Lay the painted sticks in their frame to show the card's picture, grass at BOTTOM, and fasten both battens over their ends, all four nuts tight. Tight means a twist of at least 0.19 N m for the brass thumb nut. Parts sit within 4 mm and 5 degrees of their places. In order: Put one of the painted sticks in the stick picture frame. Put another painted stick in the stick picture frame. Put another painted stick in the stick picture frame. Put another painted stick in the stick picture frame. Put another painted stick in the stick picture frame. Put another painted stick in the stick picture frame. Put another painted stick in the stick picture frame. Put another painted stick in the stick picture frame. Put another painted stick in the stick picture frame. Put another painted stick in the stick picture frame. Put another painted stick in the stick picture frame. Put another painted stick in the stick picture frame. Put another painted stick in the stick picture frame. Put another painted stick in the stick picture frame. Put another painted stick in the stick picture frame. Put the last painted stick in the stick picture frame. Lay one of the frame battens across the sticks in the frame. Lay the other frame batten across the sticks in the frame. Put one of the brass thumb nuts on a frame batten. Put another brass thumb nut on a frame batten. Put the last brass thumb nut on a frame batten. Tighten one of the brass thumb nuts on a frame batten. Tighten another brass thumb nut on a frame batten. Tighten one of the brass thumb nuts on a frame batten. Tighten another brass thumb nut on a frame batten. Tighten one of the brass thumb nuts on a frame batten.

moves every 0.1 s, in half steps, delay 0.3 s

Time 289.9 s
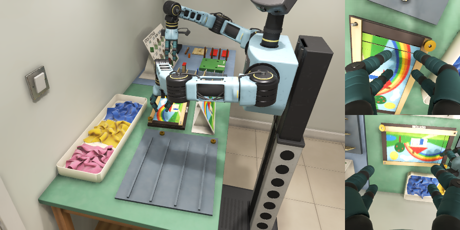C534 R498621579501600500494500400089t519448631i519553631m481553631r481447631e562591612 L487673531499600501401499489034t519525631i519475631m481476631r481524631e507606458

R483588368499438502500t500511500i500489500m500489500r500511500 L573500385499504497500
R486590367497438501500t500512500i500489500m500489500r500511500 L579504391
R488590368497438501500t500510500i500488500m500488500r500512500 L589506401
R490592369499438502500t500505500i500489500m500489500r500510500 L598508413497504498500
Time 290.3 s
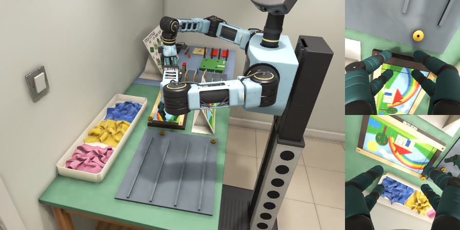C534 R495636555501600501535501406059t519464631i519539631m481539631r481461631e553593606 L499673510499600502400499492034t519525631i519475631m481476631r481524631e505605437

R490592372499438502500t500504500i500494500m500494500r500506500 L611508435
R489594374499438502500t500503499i500497499m500497499r500503499 L621510454498504496500
R487594377497438501500t500507499i500492498m500492498r500509498 L625516484e498522515
R486592384496440502500t500501500i500499500m500499500r500502500 L622522508499504497500e487526550
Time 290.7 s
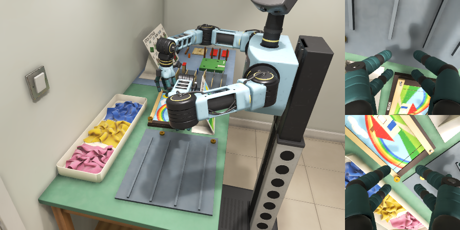C534 R492653531501600502568500427037t519474631i519527632m481527632r481473632e542599592 L515674493499600502400499494034t519525631i519475631m481476631r481524631e509605420

R488584396498442503500t500499500 L607522527
R492574414498446503500 L588518532498504499500
R495556437498456503500t500498500i500501500m500501500r500498500 L565510531
R497538457498470503500 L547506522
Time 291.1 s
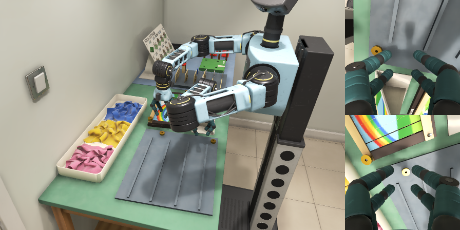C534 R490670509502600502591499458028t519478631i519522631m481522631r481478631e535607573 L537677491499600501400499496034t519525631i519475631m481476631r481524631e509608420

R500520477498484503500 L527502513
R502508489
hold
hold
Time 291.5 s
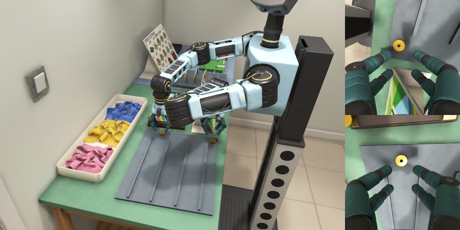C534 R488680498501600501598499482032t519476631i519524631m481524631r481476631e534612559 L548679495499600500400499497034t519525631i519475631m481476631r481524631e507613433

L502500501
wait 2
L502500504
R503498502 L501500505
hold
L502500504
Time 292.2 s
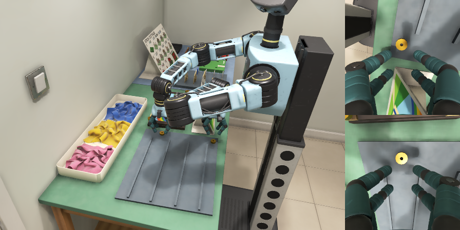C534 R488680497500600501599500484032t519476631i519524631m481524631r481476631e534613558 L549679496500600501400500497034t519525631i519475631m481476631r481524631e507614434

hold
hold
hold
R501516505 L503520495
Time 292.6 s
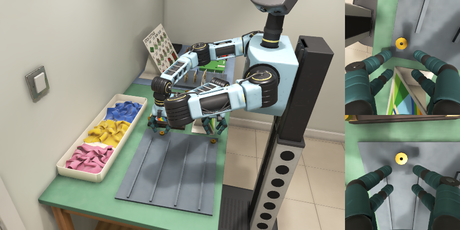C534 R488680497500600501599500484032t519476631i519524631m481524631r481476631e534613558 L548679496500600501400500497034t519525631i519475631m481476631r481524631e507614435

R501536510 L503540490
R501548510 L505550491
R500546507 L506548494
R501536503 L504538498
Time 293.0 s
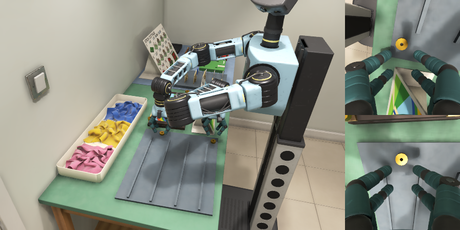C534 R488682498500600501599500484032t519476631i519524631m481524631r481476631e534613558 L549682496500600501400500497034t519525631i519475631m481476631r481524631e507615434

R501522503 L504526500
R502512501
L502504501
Lt500499500
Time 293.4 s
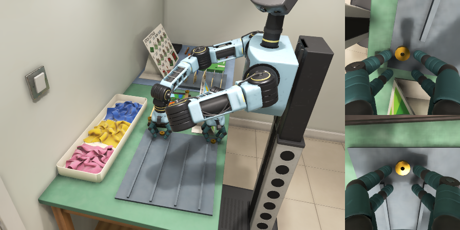C534 R488690499500600501599500484032t519476631i519524631m481524631r481476631e535617557 L549690495500600500400500497034t519525631i519475631m481476631r481524631e508619434

L502502501
Rt500504500i500495500m500495500r500505500 Lt500494500i500506500m500505500r500496501
hold
Rt500505500 Lr500496500
Rt500502499i500497499m500497499r500503499 Lt500499499i500503499m500501499r500499499
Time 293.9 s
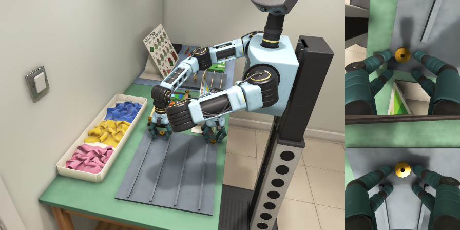C534 R488691499500600501599500484032t519476631i519524631m481524631r481476631e536618557 L549691495500600501400500497033t519525631i519475631m481476631r481524631e509620434

Rt500508498i500487496m500487496r500513496 L502502501501500498500t500492496i500516494m500512495r500486495
Rt500513495i500479492m500479492r500521492 L502502501t500485494i500526489m500523491r500476490
Rt500514495i500478491m500480491r500520491 Lt500484494i500528488m500523490r500476490
Rt500512496i500481493m500488495r500512495 Lt500489497i500523491m500513495r500486495
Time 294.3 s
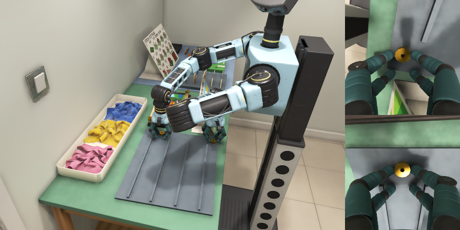C534 R488691499500600501599500484023t519480631i519520631m481519631r481481631e536618557 L549691495500600501400500497026t519520631i519478632m481480631r481520631e509620434

R502494501t500509498i500486496m500498500r500502500 L500496500t500494499i500517494m500501500r500499500
R502488501t500504500i500494499m500505503r500495503 L500490500t500496499i500514495m500498501r500502501
R501480503t500502500i500496499m500507503r500493503 L500482500t500498500i500511497m500496502r500504502
R502472504 L498478499t500498500i500507498m500494503r500506503
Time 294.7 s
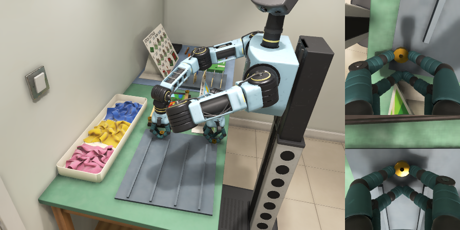C534 R488691499500600501599500484019t519482630i519517630m481506626r481494626e536618557 L549691495501600501400501497018t519515629i519481631m481494626r481506626e509620433

R503460515 L494470494t500499500i500505499m500493503r500507503
R503448532 L487458490i500503499m500493502r500507502
R503448559i500496499m500503501r500498501 L471454483500502500500t500499499i500502499
R498462591t500502500i500497499r500497501 L451458477499504502500t500499500i500501500m500496501r500504501e499452449
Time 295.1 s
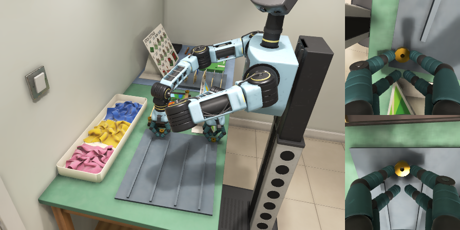C534 R488687499500600501599500484021t519481631i519518631m481512629r481488629e535616558 L549688495501600501400501497019t519518631i519482631m481489628r481510628e508619433

R496476615i500498499m500503501r500497501 L431468476499506502500
R495482624t500501500r500497501 L420476479500506500500t500496499i500505499m500502500r500498500
R499484626501498498500m500502500 L413482487500506500500t500495498i500507498m500504499r500496499
R502488626 L411486495499506502500t500494498m500505499
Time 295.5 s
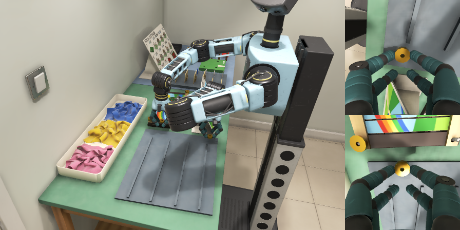C534 R488679511499600501599501484021t519481631i519518631m481514630r481486630e535612568 L542680491500600501400500498021t519518631i519481631m481484630r481516630e508613426

R502492626501498498500i500498499m500502500r500498500 L412490505499506502500t500496499m500502499r500498499
R499496626m500501500r500499500 L413492519499506502500t500498500i500505499m500499500r500501500
R497498625t500502499i500497499m500499500r500501499 L422496536499506502500i500504499r500502501
R494500626500498500500t500503499i500495499m500497500r500503499 L433500549499506502500t500499500i500503499m500497501r500503501
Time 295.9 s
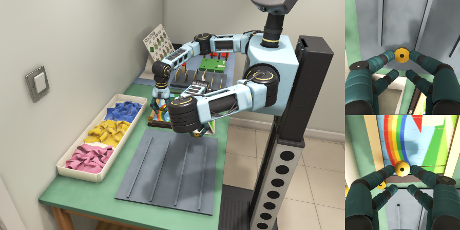C534 R487677534499600501599501485022t519481631i519519631m481516630r481484631e540609586 L526677489501600501400501503019t519517630i519481631m481487629r481513629e510606417

R496500627t500504499i500494499r500504499 L452502563501506503500m500497501r500503501e481498565
R497500625 L472502576502508501500
R499500626m500498500 L492502586502508501500t500499500i500502500m500498501
R498502628503498499500 L508506590502506501500r500502501
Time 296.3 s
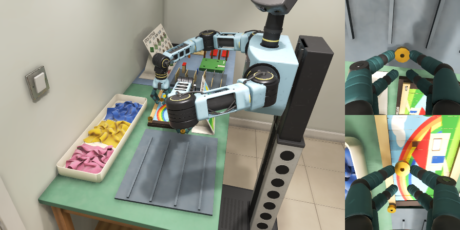C534 R485677557500600500599500486021t519481631i519519631m481515630r481484630e548608598 L512677495501600501400501506020t519518631i519481631m481485630r481514630e509605420

R498504624t500503499i500496499m500500499r500499500 L516508588501506503500
R499504615t500502499m500502500r500498501 L520508581501506503500m500499500
R500502597i500497499 L519506567
R499502573t500501500m500503501r500498501 L517504551502504501500
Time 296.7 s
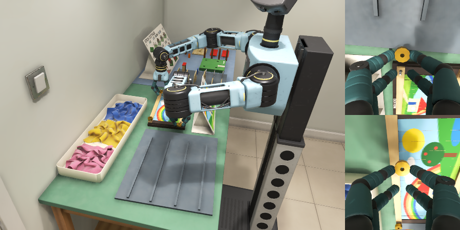C534 R485677580500600500599500486021t519482631i519518631m481513630r481487630e555608606 L510678511501600501401501511021t519518631i519481632m481483631r481516631e506606434

R501504547 L512506532t500499500
R500510521m500501501 L505510515
R501512505 L502510504
R501508498i500498499r500499500
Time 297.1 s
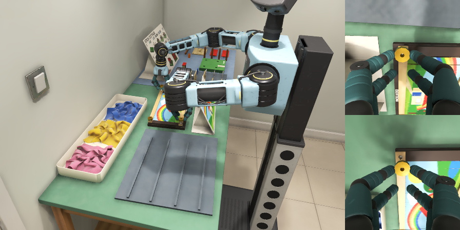C534 R484678597500600500599500487022t519481631i519519631m481515630r481485630e558608609 L512679523501600500401501514021t519518631i519481632m481482631r481517631e506608448

hold
Rm500501500
Ri500498500r500499500
L502500497
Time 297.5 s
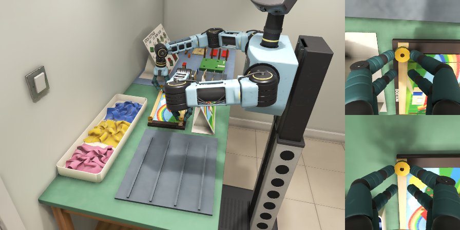C534 R484680599500600501599500487022t519481631i519519631m481516631r481484631e559608609 L513681524500600501401500514021t519518632i519481632m481482631r481517631e506609450

hold
hold
R501496494 L501498494
Ri500498499
hold
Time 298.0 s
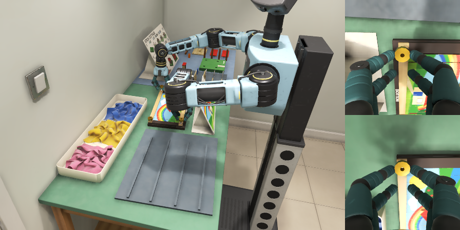C534 R484680599500600501599500487022t519481631i519519632m481517631r481483631e559609609 L513681524500600501401500514021t519518632i519481632m481482631r481517631e506609450

hold
hold
R500500496495500501500 L500500500
R500504496489500503500 L499500502
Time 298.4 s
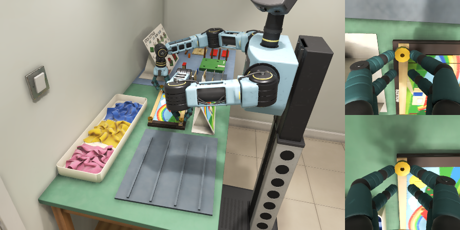C534 R484680599500600501599500487022t519481631i519519631m481517631r481483631e558608609 L513681524500600501401500514021t519518632i519481632m481482631r481517631e506609449

R500506496
R502506497495500501500 L502502501
R502506497 L503504499
R502506497 L501506498
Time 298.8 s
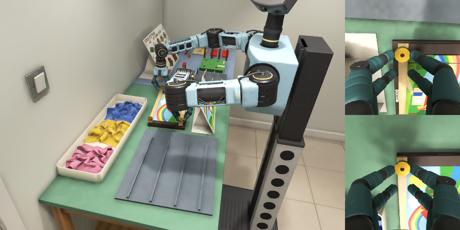C534 R484680598500600498599500487022t519481631i519519631m481517631r481483631e559609609 L512681524500600501401500514021t519518632i519481632m481482631r481517631e506609450

R502506497 L501506498
R501508498 L501506498
R501508498 L502508497
R501508498 L501508498
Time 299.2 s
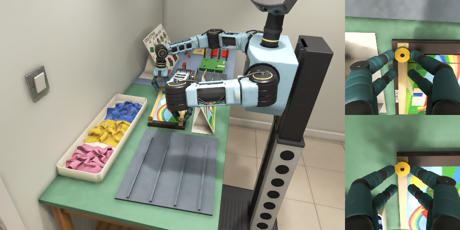C534 R483682598499600495599500487022t519481631i519519631m481517631r481483631e559610609 L512682524500600501401500514021t519518632i519481632m481482631r481517631e506610450

R501504498
hold
hold
hold
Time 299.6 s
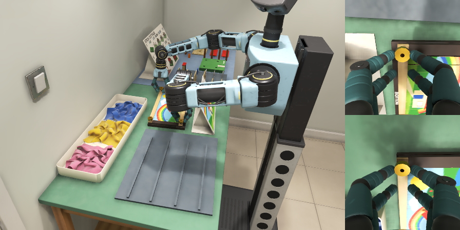C534 R483683598499600496599500487022t519481631i519519631m481517631r481483631e559610609 L512683524500600501401500514021t519518632i519481632m481482631r481517631e506610450

hold
hold
L501498498
hold
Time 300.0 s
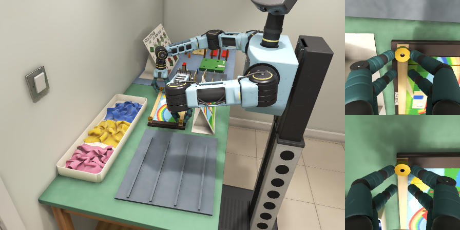C534 R483684598499600496599500487022t519481631i519519631m481517631r481483631e559611609 L512683524500600501401500514021t519518632i519481632m481482631r481517631e506611450

hold
R502496497
R503494499
R503490499490500501500
R502488501477500503500
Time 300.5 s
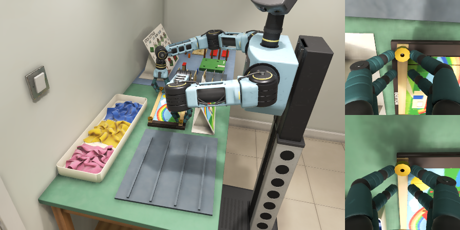C534 R483684598499600496599500487022t519481631i519519631m481517631r481483631e559611609 L512683524500600501401500514021t519518632i519481632m481482631r481517631e506611450

R502488504470500504500 L503498499
R502490504471500506500
R503492502479500504500r500499500
hold
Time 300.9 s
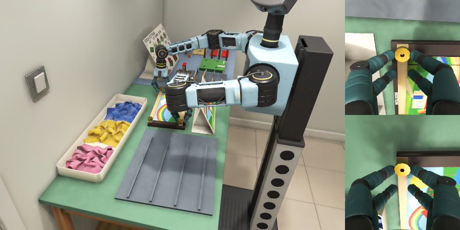C534 R483683598498599490599500487022t519481631i519519631m481517631r481483631e559611610 L512683524500600501401500514021t519518632i519481632m481482631r481517631e506611450

hold
hold
hold
Rr500501500
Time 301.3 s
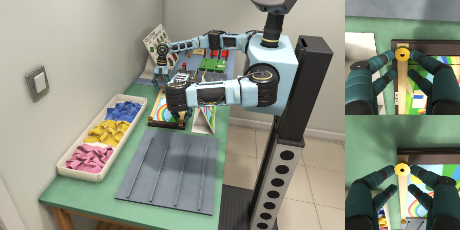C534 R483681599496597476599501487022t519481631i519519631m481517631r481483631e561612611 L512683525500600501401500514021t519518632i519481632m481482631r481517631e506611451

hold
R504500498
hold
hold
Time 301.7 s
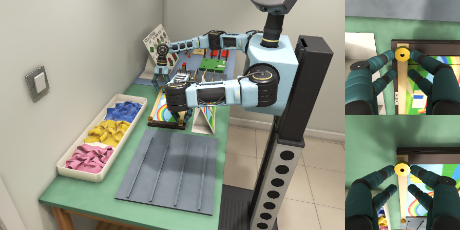C534 R483681599496597476599501487022t519481631i519519631m481517631r481482631e561612611 L512683525500600501401500514021t519518632i519481632m481482631r481517631e506611451

hold
R502498497504500500500
R502500497507500500500r500499500
R502502497
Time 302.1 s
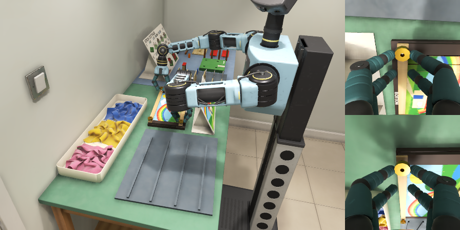C534 R484682599496597476599501487022t519481631i519519631m481517631r481483631e561612611 L512683525500600501401500514021t519518632i519481632m481482631r481517631e506611451

R502504497
R502504497
R502504497
R502504497r500501500
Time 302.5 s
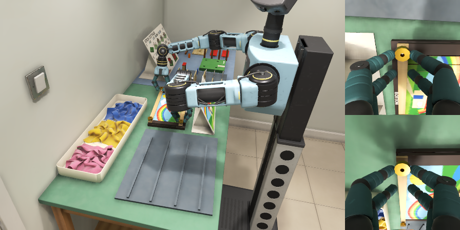C534 R484682598496598479599501487022t519481631i519519631m481517631r481482631e561612611 L512683524500600501401500514021t519518632i519481632m481482631r481517631e506611451

hold
R501502498
Ri500497500m500499500
hold
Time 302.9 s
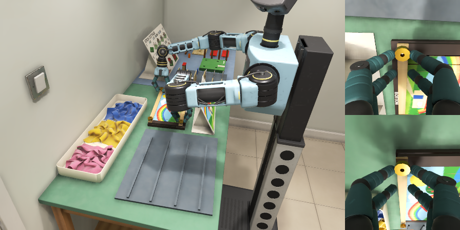C534 R484683598497598479599501487022t519481631i519519631m481517631r481482631e561612610 L512683525500600501401500514021t519518632i519481632m481482631r481517631e506611451

hold
hold
Ri500498499
R501496498m500501500
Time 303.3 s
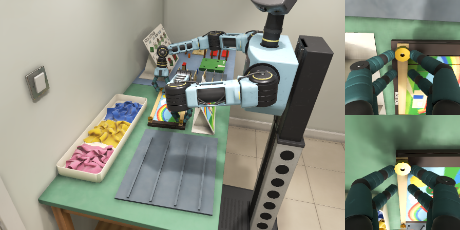C534 R484684598497598479599501487021t519482631i519519632m481516631r481483631e561613610 L512683524500600501401500514021t519518632i519481632m481482631r481517631e506611451

hold
hold
hold
R501500498 L501500498
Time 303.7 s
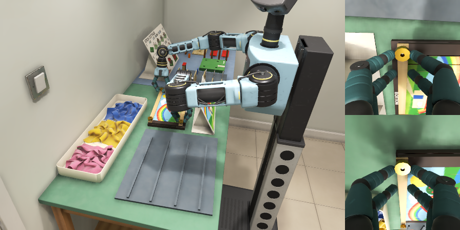C534 R484684598497598479599501487021t519482631i519519631m481516631r481483631e561612610 L512683524500600501401500514021t519518632i519481632m481482631r481517631e506611451

Li500501499
Rt500499500i500499499m500502500r500498500 L501502498t500499500i500501500
Rt500496500i500502500m500504500r500495500 Lt500501500i500499500m500499500r500501500
Rt500495500i500504500m500506500r500494500 Lt500504500i500497500m500496500r500504500
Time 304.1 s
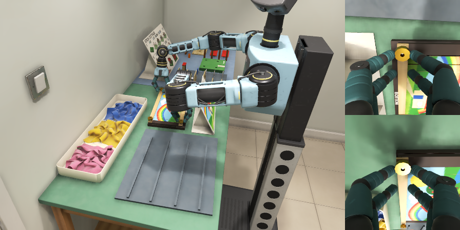C534 R483684598496598479599501487022t519482631i519520631m481517631r481483631e561612610 L512683525500600501401500514021t519518632i519481632m481482631r481517631e506611451

Rr500495500 Lt500506500i500495500m500494500r500506500
Ri500503500 L502498497m500496500
Rt500499500i500501500 Lm500497500
Lt500500499i500499499
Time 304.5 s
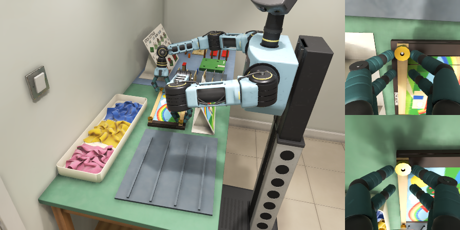C534 R483684598496598479599501487026t519479631i519521631m481520631r481480631e561613610 L512684525500600501401500514023t519519632i519480632m481481631r481518631e506611451

hold
R501492498 L501498498503494499500
R501484498 L499498497504484500500
R504482498 L495498497509468501500
R506484497500498500500 L495498497512454500500
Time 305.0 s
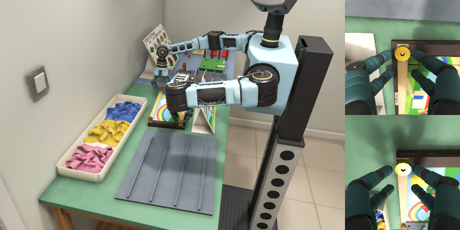C534 R483684598496598479599501487031t519477631i519524631m481523631r481477631e561613610 L512684524500600501401500514031t519523631i519476631m481477631r481523631e506611451

R511480497500488500500 L493498496512440500500
R514474499501474498500 L491498495509432501500
R523470500503444499500 L491498492504428500500
R534470501504414500500 L491498492502426501500e500502496
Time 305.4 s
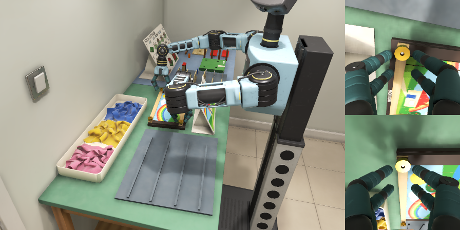C534 R484681598496598479599501487031t519477631i519524631m481523631r481477631e561612611 L512683524500600505400500497031t519523631i519476631m481477631r481523631e506611448

R543478502504390500500 L492500493500432500500
R550486501506380501500 L494500494500440500500
R553494500505374503500e512484511 L497498494500456500500
R555500501503372502500 L499498495500470500500
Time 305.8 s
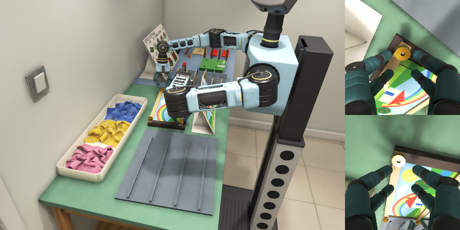C534 R487677599503598480598501518031t519477631i519524631m481523631r481477631e562610612 L510683524496600508411500454031t519523631i519476631m481477631r481523631e506613445

R556502502502370504500 L499498495500484500500
R556504502502370504500 L499500497
R555506501500372504500
R555508501501372503500
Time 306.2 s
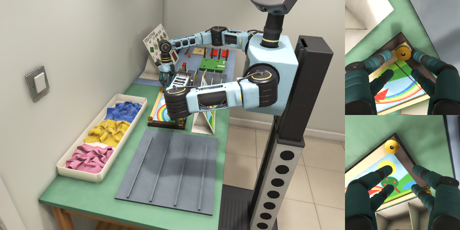C534 R497675600513599490558501582031t519477631i519524631m481523631r481477631e565607614 L509683523494600507429500429031t519523631i519476631m481477631r481523631e507614445

R555508501498372503500
R555506501498372503500
R554504503496372502500
R554504503496372502500
